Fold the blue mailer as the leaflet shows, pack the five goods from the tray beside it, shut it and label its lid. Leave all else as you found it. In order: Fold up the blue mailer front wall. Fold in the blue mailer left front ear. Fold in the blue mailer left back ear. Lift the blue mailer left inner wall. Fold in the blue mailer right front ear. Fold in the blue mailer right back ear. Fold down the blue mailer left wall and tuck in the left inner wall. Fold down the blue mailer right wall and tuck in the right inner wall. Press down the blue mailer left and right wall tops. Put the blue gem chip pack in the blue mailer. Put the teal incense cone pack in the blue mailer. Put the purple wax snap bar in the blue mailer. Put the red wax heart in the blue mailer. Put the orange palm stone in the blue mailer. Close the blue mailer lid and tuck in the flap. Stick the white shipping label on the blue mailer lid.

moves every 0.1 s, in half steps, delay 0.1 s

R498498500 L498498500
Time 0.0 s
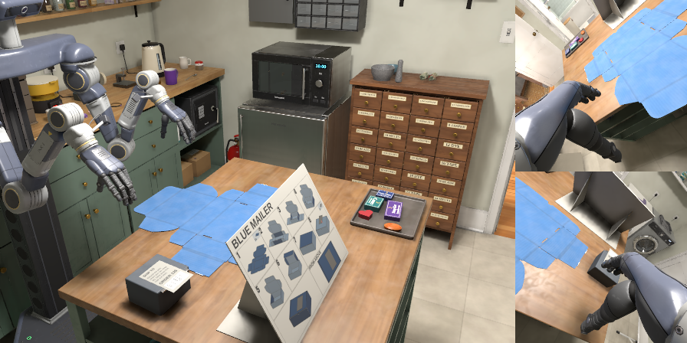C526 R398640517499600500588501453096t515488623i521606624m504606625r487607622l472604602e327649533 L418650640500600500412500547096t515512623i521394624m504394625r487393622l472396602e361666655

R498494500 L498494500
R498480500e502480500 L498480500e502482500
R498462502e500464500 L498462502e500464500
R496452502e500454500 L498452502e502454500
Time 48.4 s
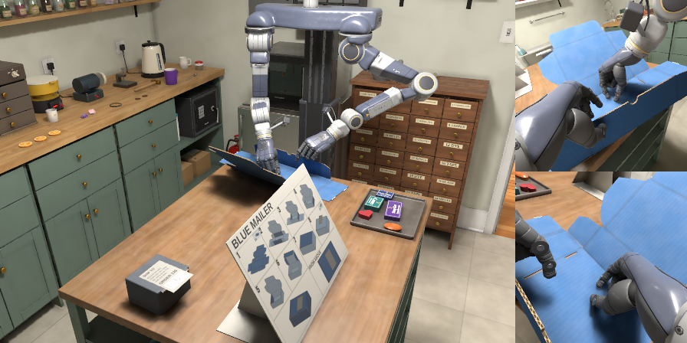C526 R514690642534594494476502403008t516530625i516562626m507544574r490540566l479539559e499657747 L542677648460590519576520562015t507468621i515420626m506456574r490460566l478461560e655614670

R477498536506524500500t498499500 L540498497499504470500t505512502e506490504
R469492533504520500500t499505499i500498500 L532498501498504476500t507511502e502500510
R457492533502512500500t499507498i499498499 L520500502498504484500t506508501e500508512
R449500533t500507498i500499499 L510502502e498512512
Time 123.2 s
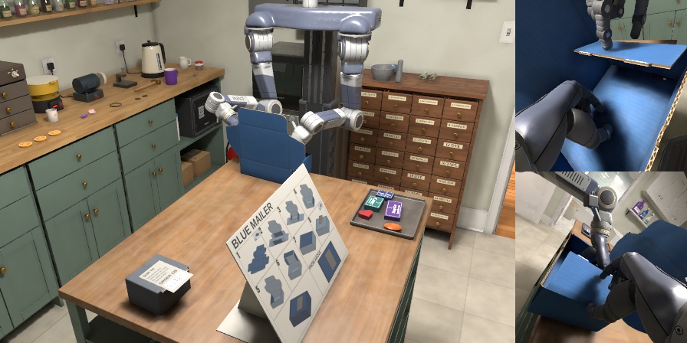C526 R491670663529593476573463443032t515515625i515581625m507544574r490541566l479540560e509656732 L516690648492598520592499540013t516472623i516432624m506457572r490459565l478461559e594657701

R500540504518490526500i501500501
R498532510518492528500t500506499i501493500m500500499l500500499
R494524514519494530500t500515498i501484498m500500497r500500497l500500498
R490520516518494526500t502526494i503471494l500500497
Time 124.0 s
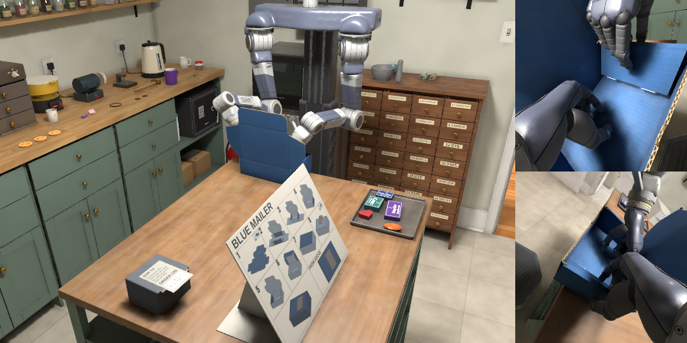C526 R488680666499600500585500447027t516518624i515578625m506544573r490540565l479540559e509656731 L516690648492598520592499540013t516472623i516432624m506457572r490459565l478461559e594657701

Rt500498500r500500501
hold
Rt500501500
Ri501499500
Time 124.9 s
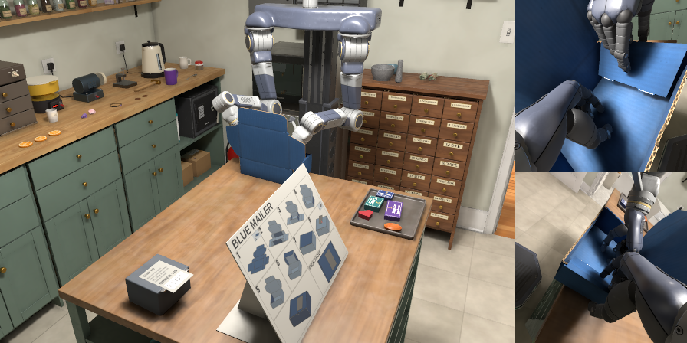C526 R488680666500600499585500447028t515520624i515582625m507544574r490540566l479539559e509656731 L516690648492598520592499540013t516472623i516432624m506457572r490459565l478461559e594657701

hold
Rt500503500
hold
Rt500503500
hold
Rt500503500
hold
Rt500503500
hold
Rt500503500
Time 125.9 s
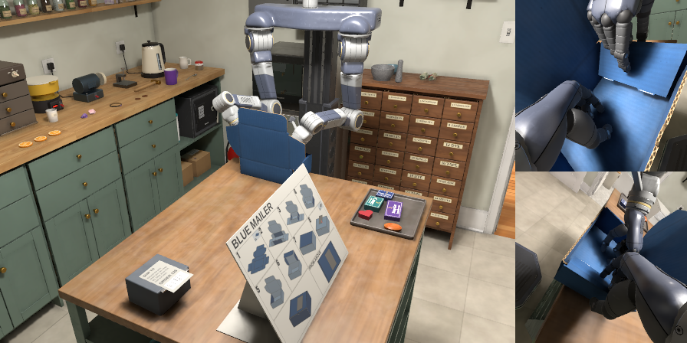C526 R488680666500600499585500447021t516527624i515582625m507544574r490540566l479539559e509656731 L516690648492598520592499540013t516472623i516432624m506457572r490459565l478461559e594657701

Rt499502500
Rt499502500
Rt500502500
Rt500503500
hold
Rt500502500
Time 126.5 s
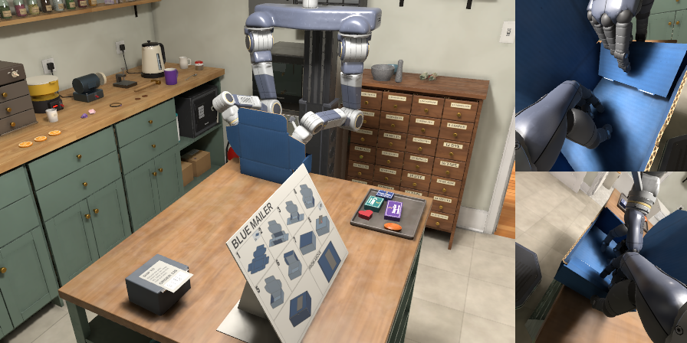C526 R488680666500600499585500447018t515530624i515582625m507544574r490540566l479539559e509656731 L516690648492598520592499540013t516472623i516432624m506457572r490459565l478461559e594657701

Rt500502500
hold
Rt500502500
Rt500502500
Rt500502500
Rt500502500
Rt500503500
Rt500505498i500492500
Rm500500499r500500498l500500499
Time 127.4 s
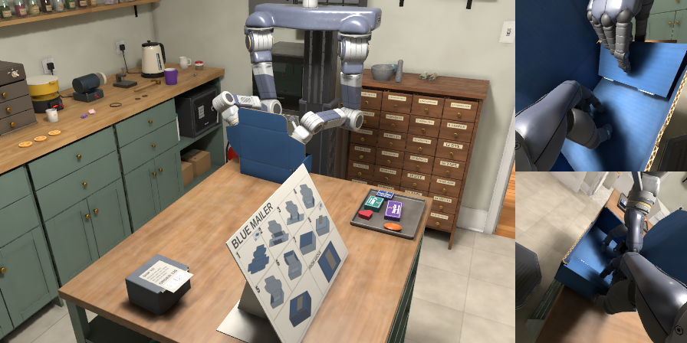C526 R488680666500600499585500447014t516534624i515582625m507544574r490540566l479539559e509656731 L516690648492598520592499540013t516472623i516432624m506457572r490459565l478461559e594657701

Rt500505498i500492500m500500498
Rt501506498i501492499r500500498l500500498
Rt501507498i501492499m500500498r500500498
Rt501509497i501491499m500500498l500500498
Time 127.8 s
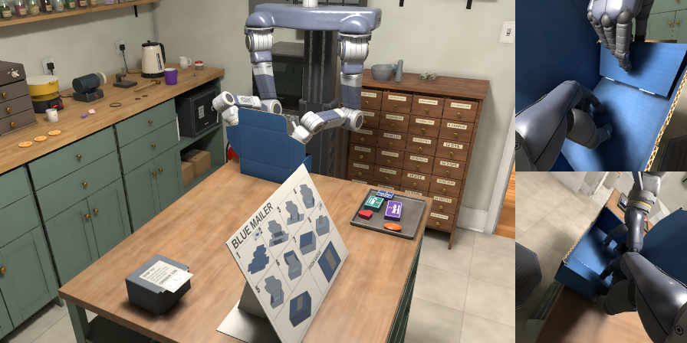C526 R488680666500600499585500447011t515535624i515579625m507544572r490540564l479540558e509656731 L516690648492598520592499540013t516472623i516432624m506457572r490459565l478461559e594657701

Rt501510497i501491499r500500498
Rt501511497i501490499m500500498
Rt501512497i501489499
Rt501513496i501488499r499501499l501500499
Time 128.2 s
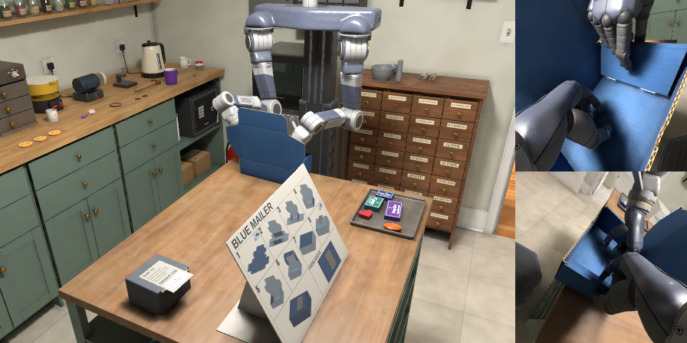C526 R488680666500600499585500447008t516537623i515576625m507544570r491540562l478540556e509656731 L516690648492598520592499540013t516472623i516432624m506457572r490459565l478461559e594657701

Rt501515495i501487498
Rt501517494i501487497m500500499
Rt501518493i501486497r500500499
R504500498t502519493i501487497l500501499
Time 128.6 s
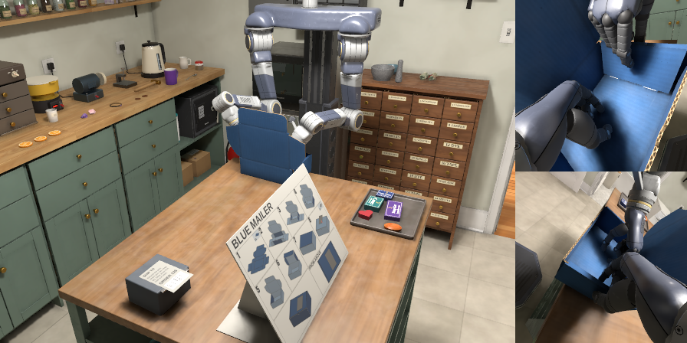C526 R488680667500600500585500447004t515539623i516571625m507544569r490541561l479540556e509656731 L516690648492598520592499540013t516472623i516432624m506457572r490459565l478461559e594657701

Rt502520492i501486497m500500499
Rt503521492i502486497r500501499
R506498496500500500500t503521491i502486496
R506498496t503522491i502485496m500500499
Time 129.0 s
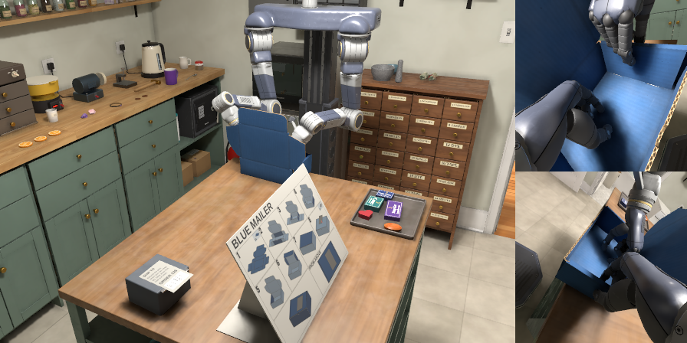C526 R487680667499600500585500447000t515541623i516568624m507544568r490542560l478541555e509656731 L516690648493598520592499540013t516472623i516432624m506457572r490459565l478461559e594657701

Rt503523490i502484495r500500499l500500499
Rt503524489i502483495
Rt503525488i502482494
Ri503481494m500500499
Rt504526487i503480494r500501499
Rt504527486i503479493m500501499
Rt504528485i503478492l501500499
Rt505529485i504477492r500500499
Rt505530484m500500499
Rt505531483i504475491
hold
Rt505533482i504474490m500500499r500501499l500501499
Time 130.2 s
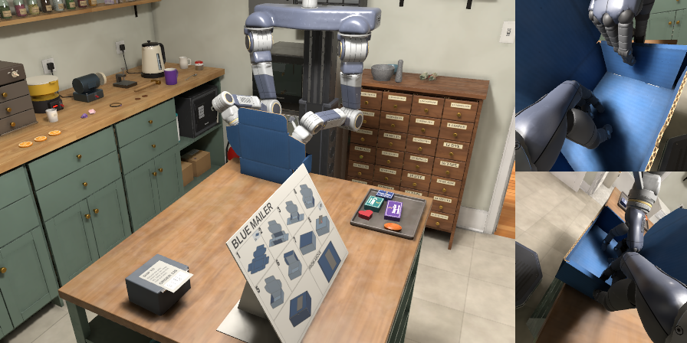C526 R487680667499600500585500447000t515542623i515567624m507544565r490542558l479541553e509656731 L516690648493598520592499540013t516472623i516432624m506457572r490459565l478461559e594657701

Rt505534481i505473489
Rt506535480i505472489
Rt506535479i505471488
Rt506536478i505470487m500500499r499500499
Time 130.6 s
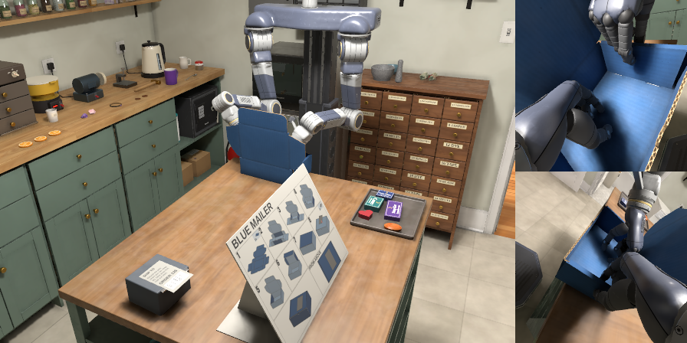C526 R487680667499600500585500447000t515542623i516567624m507544564r490543557l479541552e509656731 L516690648493598520592499540013t516472623i516432624m506457572r490459565l478461559e594657701

hold
R506496496t507537477i506471487l500500499
R506492496
R508486494t506539476i505473487m500501499e508496488
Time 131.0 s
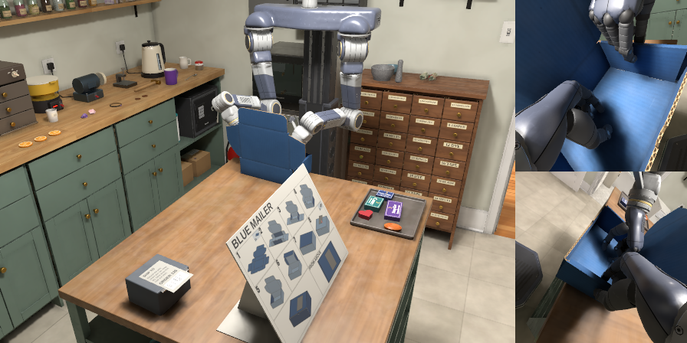C526 R487680667499600500585501447000t516544623i516561623m507544563r490543557l478542552e509656731 L516690648493598520592499540013t516473623i516433624m506457572r490459565l478461559e594657701

R508480494
R508480494
R506484496
hold
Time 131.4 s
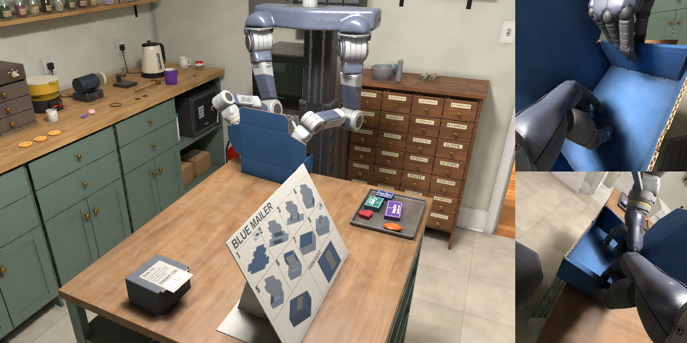C526 R487679667499600500585501447000t516545623i517563624m507545562r489543556l478542551e510655730 L516690648493598520592499540014t515474623i516434624m506457572r490459565l478461559e594657701

Rt505537476i504470485
R504490496
R504496496
R504502496
R506504496
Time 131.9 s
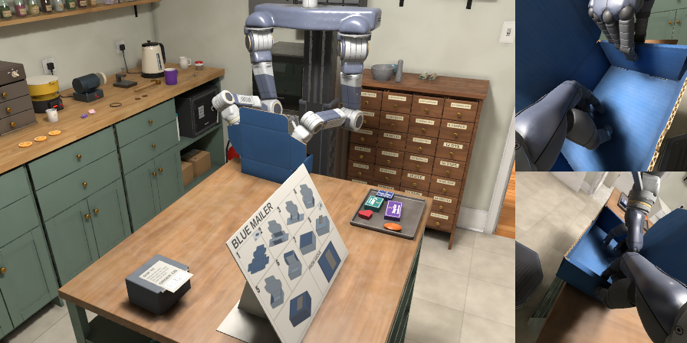C526 R487680667499600500585501447000t517545623i517563624m507545562r489543556l478542551e509655730 L516690648493598520592498540013t515474623i516434624m506457572r490459565l478461559e594657701

R506506496
R506510496
R504516496t505536478
R504520496
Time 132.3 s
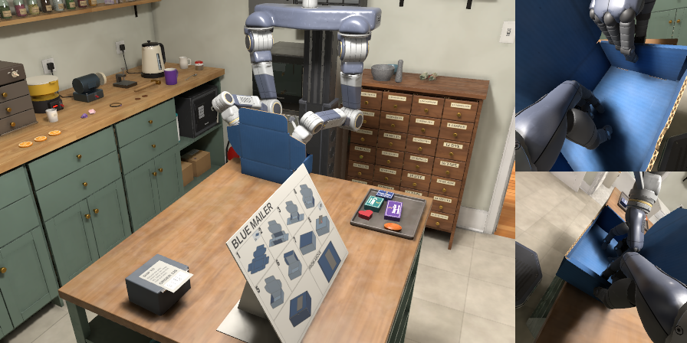C526 R487680667499600499585500447000t517545623i517563624m507545562r489543556l478542551e509655731 L516690648493598519592498540013t515473623i516433624m506457572r490459565l478461559e594657701

R504526496t504536477i504469484
R504532496
R504534496
hold
